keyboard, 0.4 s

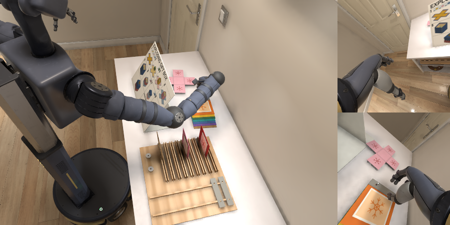R 243 915 899, -1 100 0, -18 0 98, 33, tips 15 23 124, 24 71 125, 7 71 126, -10 40 66, -21 39 60. L -501 660 1096, 0 100 0, -66 0 -75, 96, tips 15 12 123, 21 -106 124, 4 -106 125, -13 -107 122, -28 -104 102. Base. Camera 1002, 5 78 63, 100 -6 0

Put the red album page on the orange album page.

R> d1 r1 s3 x6 thumb 0 5 0 index 0 -4 0 middle 0 -5 0
